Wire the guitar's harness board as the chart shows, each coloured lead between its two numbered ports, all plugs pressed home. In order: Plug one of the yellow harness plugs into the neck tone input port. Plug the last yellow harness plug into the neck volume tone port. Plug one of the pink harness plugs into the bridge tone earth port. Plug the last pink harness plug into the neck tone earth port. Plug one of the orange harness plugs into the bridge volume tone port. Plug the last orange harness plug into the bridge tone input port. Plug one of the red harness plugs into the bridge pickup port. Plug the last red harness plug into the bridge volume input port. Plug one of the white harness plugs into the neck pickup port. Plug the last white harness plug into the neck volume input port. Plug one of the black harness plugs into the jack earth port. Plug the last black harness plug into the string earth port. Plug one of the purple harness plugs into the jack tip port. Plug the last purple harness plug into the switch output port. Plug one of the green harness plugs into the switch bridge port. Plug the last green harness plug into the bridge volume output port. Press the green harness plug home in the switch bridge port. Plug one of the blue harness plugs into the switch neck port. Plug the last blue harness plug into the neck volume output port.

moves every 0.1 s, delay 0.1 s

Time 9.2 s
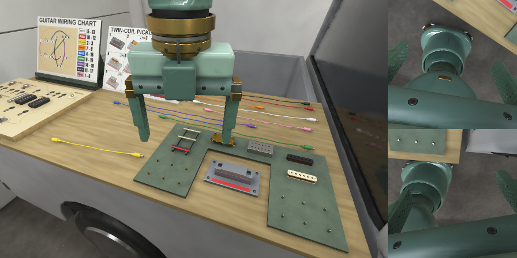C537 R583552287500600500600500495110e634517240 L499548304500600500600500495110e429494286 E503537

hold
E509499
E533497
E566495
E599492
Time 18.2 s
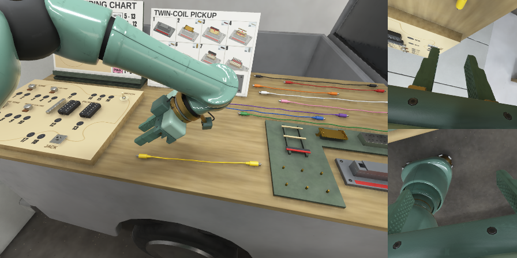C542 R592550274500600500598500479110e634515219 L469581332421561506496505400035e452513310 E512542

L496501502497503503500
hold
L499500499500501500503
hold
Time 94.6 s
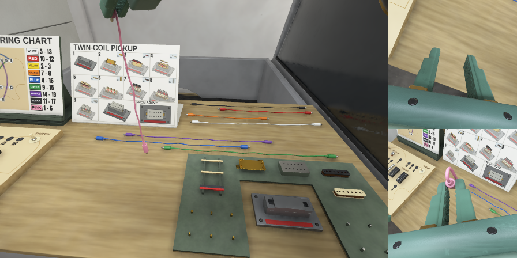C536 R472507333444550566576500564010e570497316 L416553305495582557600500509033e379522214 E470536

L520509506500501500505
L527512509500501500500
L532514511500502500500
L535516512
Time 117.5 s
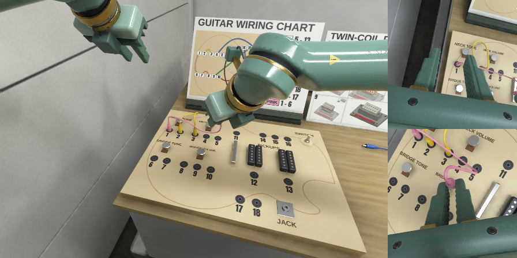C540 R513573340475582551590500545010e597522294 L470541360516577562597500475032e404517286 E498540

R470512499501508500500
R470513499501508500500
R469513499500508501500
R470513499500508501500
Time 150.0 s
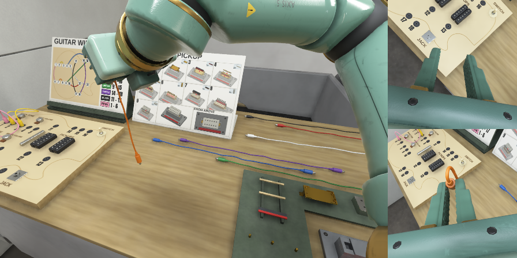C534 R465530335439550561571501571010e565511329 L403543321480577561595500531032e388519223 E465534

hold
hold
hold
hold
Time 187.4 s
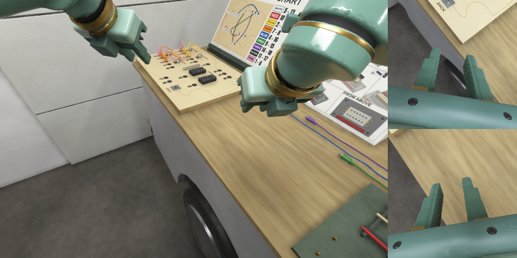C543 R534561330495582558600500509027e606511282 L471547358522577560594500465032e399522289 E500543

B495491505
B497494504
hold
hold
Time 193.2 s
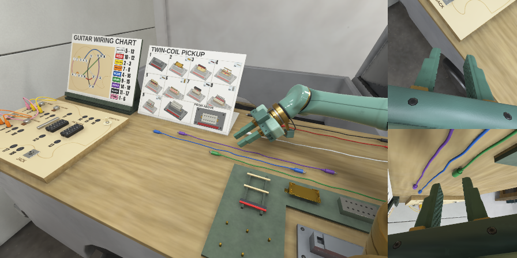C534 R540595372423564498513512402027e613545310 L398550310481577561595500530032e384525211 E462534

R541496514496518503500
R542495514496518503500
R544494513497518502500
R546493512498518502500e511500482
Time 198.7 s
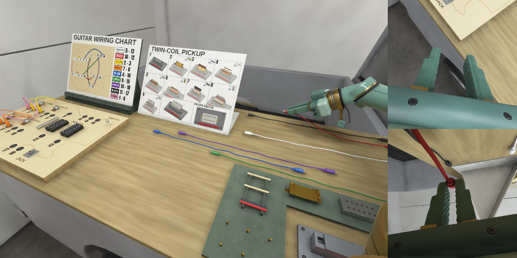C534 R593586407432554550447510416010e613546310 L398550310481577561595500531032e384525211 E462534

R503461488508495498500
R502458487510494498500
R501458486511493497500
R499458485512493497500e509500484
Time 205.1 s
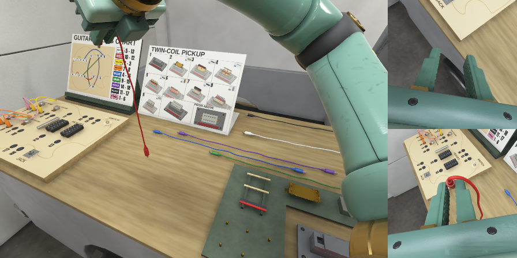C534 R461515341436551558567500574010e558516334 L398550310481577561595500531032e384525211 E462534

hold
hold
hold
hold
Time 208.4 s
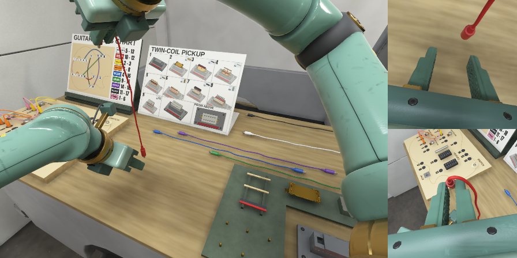C534 R461515341436551558567500574010e558516334 L463590339523582552591500459041e410549251 E462534

L501498501
L502497502500500500497
L504496504500500500507
L505495506501500500490
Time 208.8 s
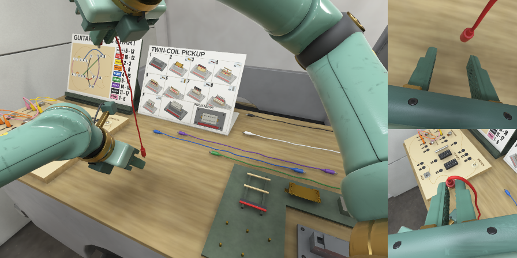C534 R461515341436551558567500574010e558516334 L464589340523582552591500459041e411549251 E462534

L507494508
L508493508
L508493508
L507494507
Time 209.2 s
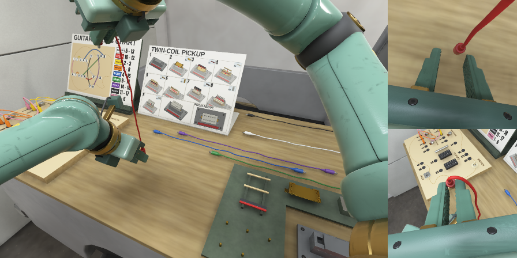C534 R461515341436551558567500574010e558516334 L467587344523582553591500459031e414548254 E462534

L505496505
L503497502
L501498501500500500503
L500499500
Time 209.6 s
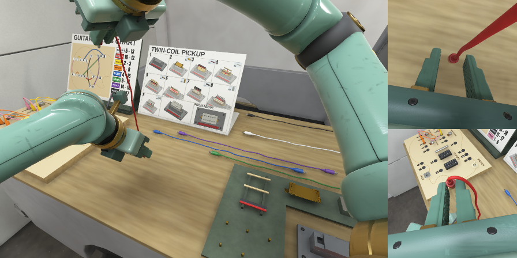C534 R461515341436551558567500574010e558516334 L469585346523582553591500459031e417547255 E462534

L500500499500500500497
hold
hold
L500499500
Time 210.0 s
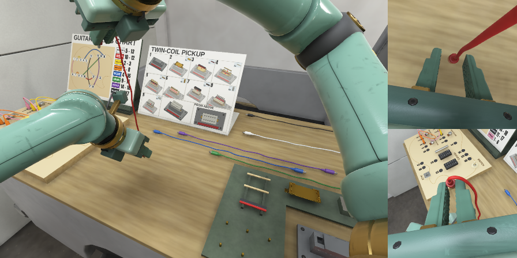C534 R461515341436551558567500574010e558516334 L469585346523582553591500459030e417547256 E462534

hold
hold
hold
L501499499500500500470
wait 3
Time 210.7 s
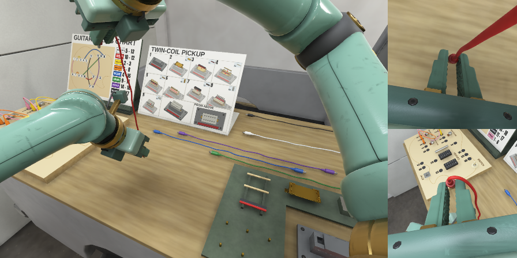C534 R461515341436551558567500574010e558516334 L469585346523582553591500459011e418547256 E462534

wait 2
L498499498500499500500
L495498495500497500500
L490496491500495500500
L487495487500493500500
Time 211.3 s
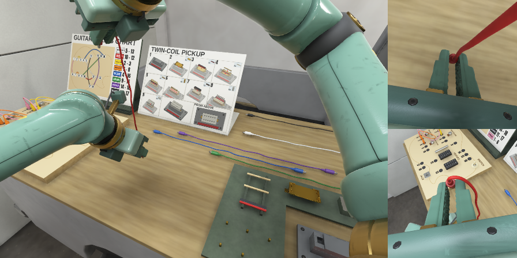C534 R461515341436551558567500574010e558516334 L468585345522582553592500461011e416547255 E462534

L483494483500490500500e481488487
R500500499 L479493480500488500500
R500502498500499499500 L477492478500488500500
R501506497499498498500 L476493477499487500500
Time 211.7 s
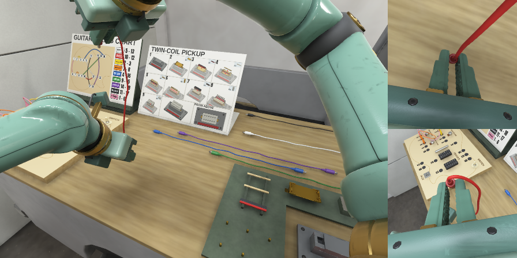C534 R461515341436551558567500574010e558516334 L460582338515581556597500475011e409542250 E462534

R501513495498497497500 L476492477499487500500
R501519494498495496500 L476492477499487500500
R501526492497493494500 L476492477499487500500
R502531490496492493500 L476492478499486500500
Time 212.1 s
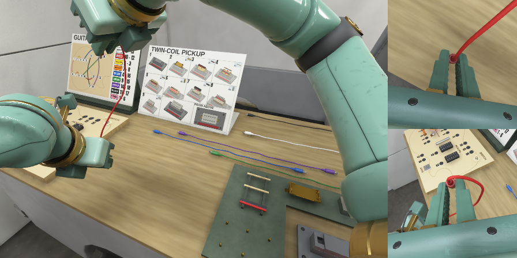C534 R461521340435554553563499577010e559518335 L450579328504581558600500493011e400537242 E462534

R503534490496491493500 L477493477499486500500
R504535490496491492500 L477493477500487500500
R503536490496491492500 L476493477500487500500
R502536490495491492500 L476493476499487500500
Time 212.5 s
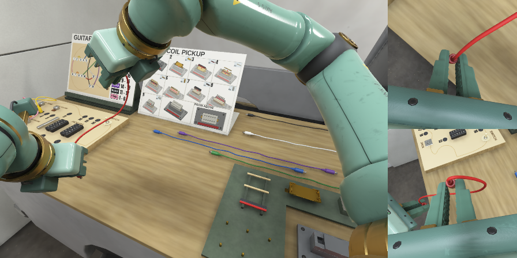C534 R462535336436564542553497585010e561524337 L440576319493581558599499513011e394532234 E462534

R503536490495490492500 L477493476499487500500
R503535490496490492500 L478493478499487500500
R503534490496491492500 L481493482499489500500
R503532490496492493500 L484494485499491500500
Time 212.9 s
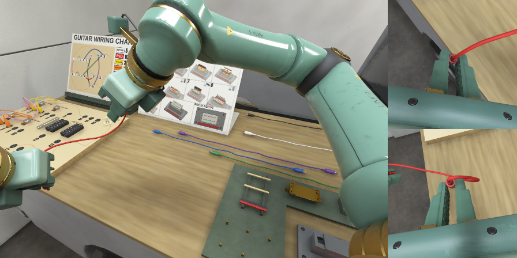C534 R463551332439574528540498592010e562531338 L430573309482582555595499532011e390527226 E462534

R503528491497493494500 L488496489499494501500
R503522492497494495500 L493497493500496501500
R502515495498495496500 L497498496500498500500
R501509498499497498500
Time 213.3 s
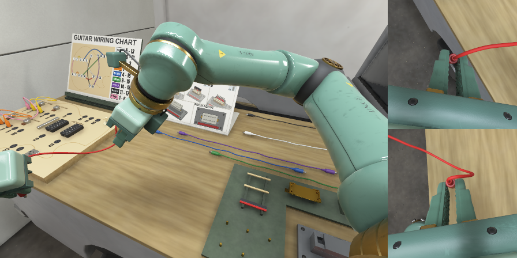C534 R464563328444581518529499596010e563535339 L424572304476582552591500541011e389524222 E462534

R501505498499499499500
R501501499
hold
hold
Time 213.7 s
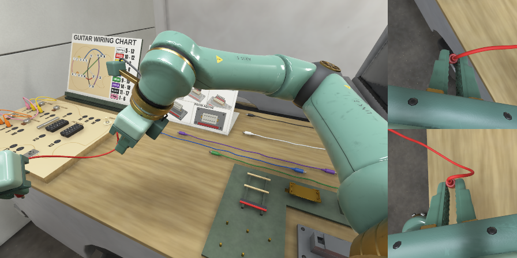C534 R464566327445582515527500596010e563536339 L424572304476582552591500542011e389524221 E462534

L500500500
B501501499
B502504497
B503508495
B505511493
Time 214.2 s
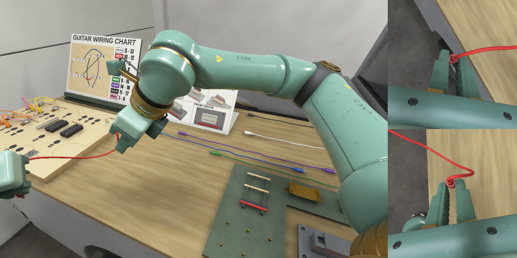C534 R464566327445582515527500596010e562536339 L424572304476582552591500542011e389524221 E462534

B507514490
B509517488
B510519486
B511522484
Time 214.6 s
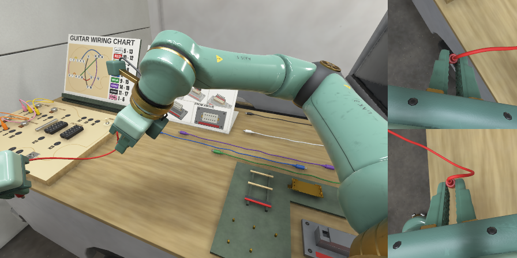C534 R464566327445582515527500596010e563536339 L424572304476582552591500542011e390524221 E462534

B513526482
B515529480
B516531479
B517533477
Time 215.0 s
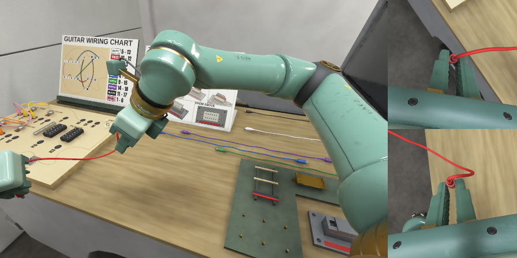C534 R464566327445582515527500596010e563536340 L424572304476582552591500542011e391524221 E462534

B518535475
B520537473
B521540472
B522542470
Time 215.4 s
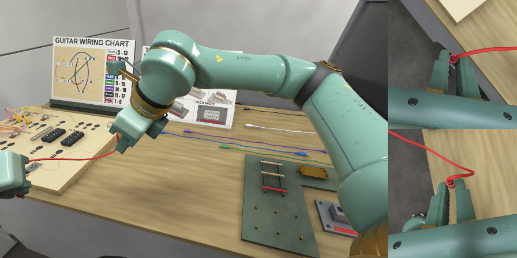C534 R464566327445582515527500596010e563536340 L424572304476582552591500542011e391524220 E462534

B523544469
B524546468
B525547467
B525548466
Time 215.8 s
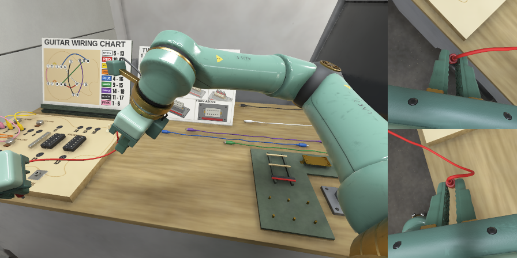C534 R464566327445582515527500596010e564536340 L424572304476582552591500542011e391524220 E462534

B526550465
B527550464
B527551464
B527551464
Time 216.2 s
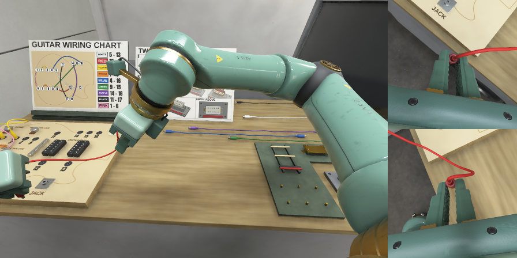C534 R464566327445582515527500596010e564536340 L424572304477582552591499542011e392524220 E462534

B527552463
B528553463
B528553463
B528551463
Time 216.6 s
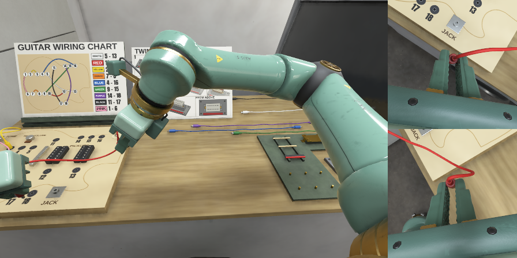C534 R464566327445582515527500596010e564536340 L424572304476582552591500542011e392524220 E462534

B527551463
B527551464
B527551464
B526550465
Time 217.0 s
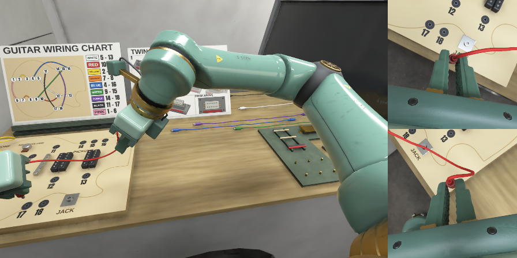C534 R464566327445582515527500596010e564536340 L424572304476582552591500542011e392524220 E462534

B526549466
B525547467
B524546467
B523544468
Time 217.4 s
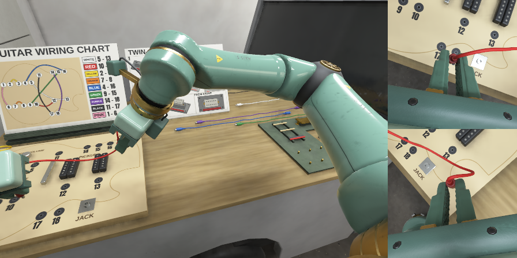C534 R464566327445582515527500596010e564536340 L424572304477582552591499542011e391524220 E462534

B522543470
B521541472
B521539473
B519536475
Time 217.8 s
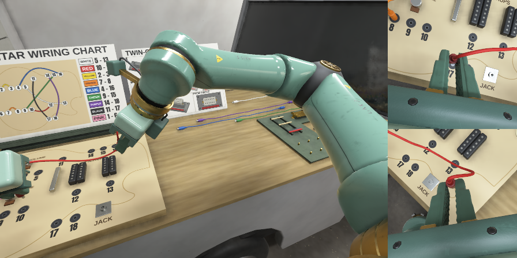C534 R464566327445582515527500596010e564536340 L424572304477582552591499542011e391524221 E462534

B518534476
B516531477
B515529479
B513527482
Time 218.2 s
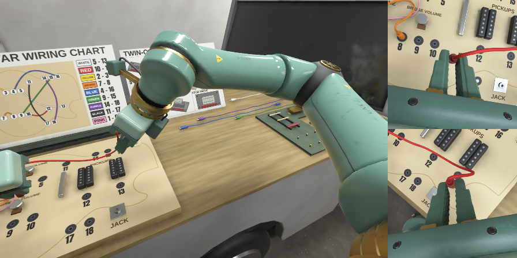C534 R464566327445582515527500596010e563536339 L424572304477582552591499542011e391524221 E462534

B512524483
B511521485
B509518488
B507515490
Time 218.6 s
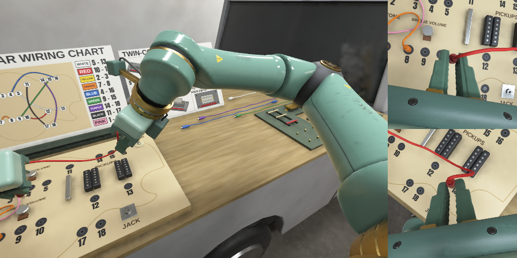C534 R464566327445582515527500596010e563536339 L424572304477582552591499542011e390524221 E462534

B506511492
B504508494
B503506496
hold
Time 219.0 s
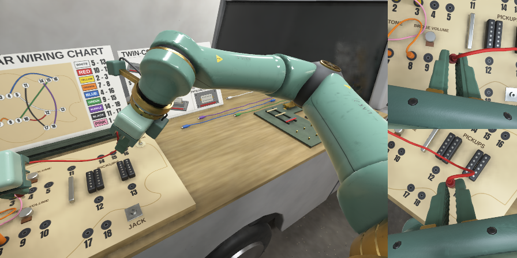C534 R464566327445582515527500596010e563536339 L424572304477582552591499542011e389524221 E462534

hold
hold
E501500
E516504
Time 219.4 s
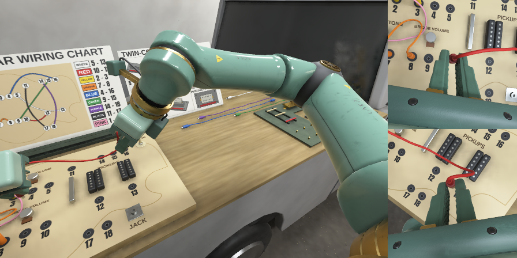C534 R464566327445582515527500596010e562536339 L424572304476582552591500542011e389524221 E462534

E545511
E579519
E605525
E614527
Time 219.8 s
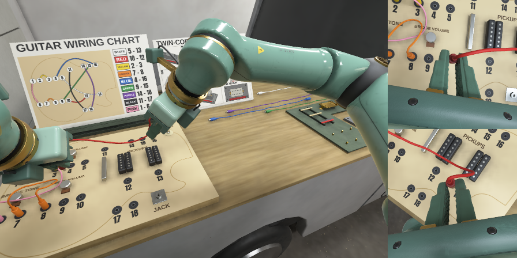C537 R486565333449582526546500589010e584535324 L441570319488582556597500522011e390523245 E474537

E604524
E576518
hold
hold
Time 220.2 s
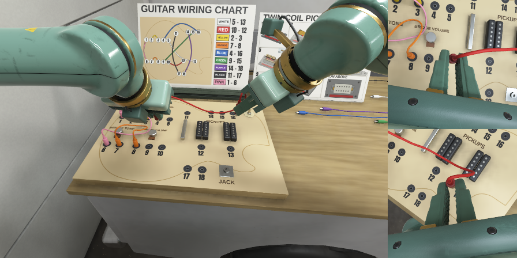C542 R530563332464582545578500562010e617533283 L484568336511582556598500481011e407521290 E498543

hold
hold
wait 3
L500502499
L500504499
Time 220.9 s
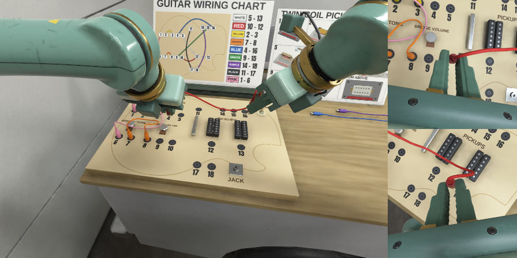C543 R534562331466582546580500559010e619533279 L488568337514582555597499477011e409520294 E500543

L500508500
L500512500
L500516500
L500518501
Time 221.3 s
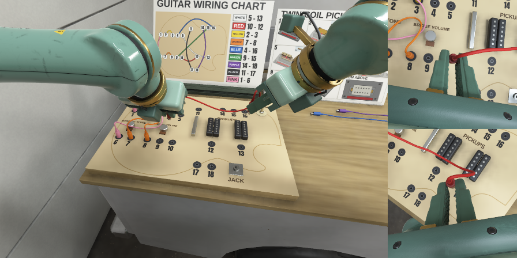C543 R534562331466582546581500559010e619533279 L488572337513582555597499477011e409523294 E500543

L500520501
L500521500500501500500
L500521500
L500520500
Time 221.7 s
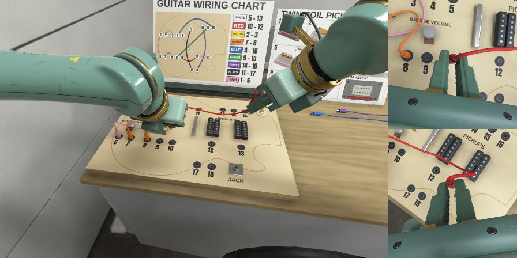C543 R534562331466582546581500559010e619533279 L488581338514582555597500476011e409528296 E500543

L500517500
L500514500501500500500
L500510500
L500505499
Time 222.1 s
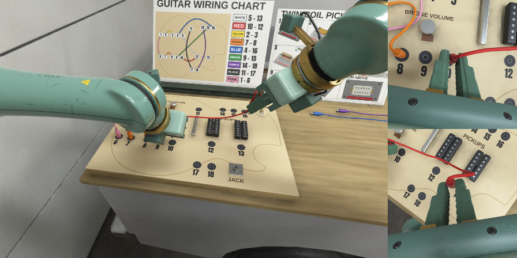C543 R534562331466582546580500559010e619533279 L488588338514582556597500476011e410533296 E500543

L500502499
hold
hold
hold
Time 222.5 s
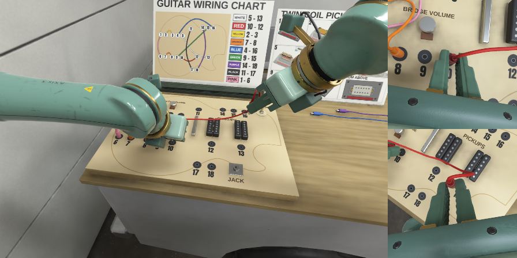C543 R534562331466582546580500559010e619533279 L488590338514582556597500476011e410534297 E500543

L499501500
L498503501
L498503501
L499502500
L500502499
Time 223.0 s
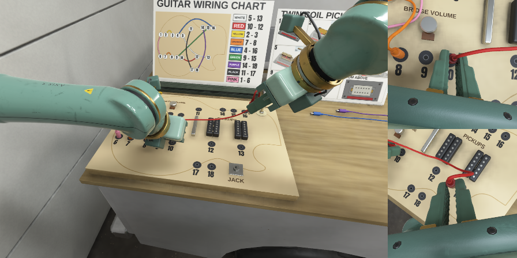C543 R534562331466582546580500559010e619533279 L488591339514582556597500476011e409535297 E500543

L500503499
L500503500
L500503500
L500503499
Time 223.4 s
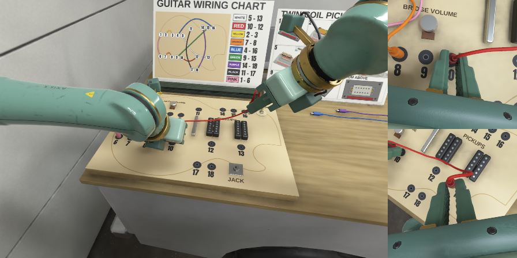C543 R534562331466582546580500559010e619533279 L487593339514582556597500476011e409536297 E500543

L500504500
L500505500
L500505500
L500506500
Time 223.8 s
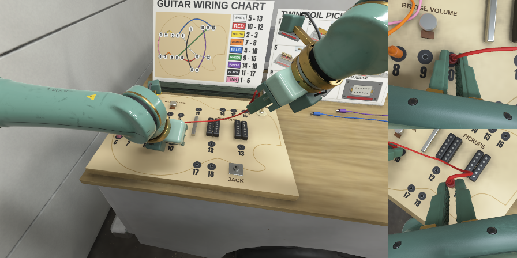C543 R534562331466582546580500559010e619533279 L488594339514582556597500476011e409537297 E500543

L500507500
L500508500
L500508500
hold
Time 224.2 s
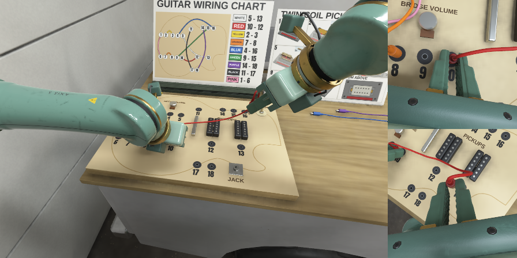C543 R534562331466582546580500559010e619533279 L488595339514581557597500476011e410538297 E500543

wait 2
L500503500
L500502500
L500500500
L500498500
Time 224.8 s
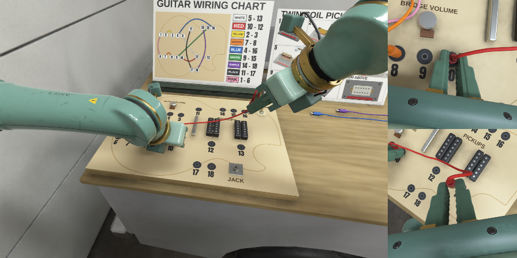C543 R534562331466582546580500559010e619533279 L488595339514582556597500476011e409538297 E500543

L500497500
L500496500
hold
hold
